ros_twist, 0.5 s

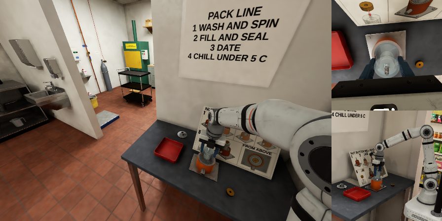R 454 176 124, 0 0 -100, 0 -100 0, 54. Base. Camera 4 192 609, 76 40 -51, 47 -89 0

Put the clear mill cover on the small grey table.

twist: {linear: {x: 0.000, y: 0.000, z: 0.020}, angular: {x: 0.00, y: 0.00, z: 0.00}}
gripper: {position: 0.048}
cmd_vel: {linear: {x: 0.000, y: 0.000}, angular: {z: 0.000}}
